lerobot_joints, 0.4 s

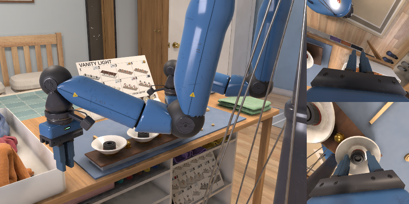R joints -18 -4 106 0 -103 154, 395 -112 873, 0 0 -100, 69 -72 0, 51. L joints 35 2 111 0 -113 -35, 370 420 932, 0 0 -100, 0 100 0, 14. Torso joints 758. Base. Camera -226 811 1319, 58 -75 -31, -79 -61 0
{"right_j1.pos": -18.1, "right_j2.pos": -3.6, "right_j3.pos": 106.2, "right_j4.pos": 0.2, "right_j5.pos": -102.7, "right_j6.pos": 154.4, "right_grip.pos": 54, "left_j1.pos": 35.3, "left_j2.pos": 1.8, "left_j3.pos": 111.0, "left_j4.pos": 0.2, "left_j5.pos": -112.9, "left_j6.pos": -35.5, "left_grip.pos": 15, "t1.pos": 758.1, "forward.pos": 0.0, "left.pos": 0.0, "turn_left.pos": 0.0}

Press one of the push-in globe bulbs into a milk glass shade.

{"right_j1.pos": -17.5, "right_j2.pos": -3.1, "right_j3.pos": 109.7, "right_j4.pos": 0.2, "right_j5.pos": -106.8, "right_j6.pos": 150.9, "right_grip.pos": 54, "left_j1.pos": 35.3, "left_j2.pos": 1.8, "left_j3.pos": 111.0, "left_j4.pos": 0.2, "left_j5.pos": -112.9, "left_j6.pos": -35.5, "left_grip.pos": 15, "t1.pos": 758.1, "forward.pos": 0.1, "left.pos": 0.1, "turn_left.pos": 0.0}
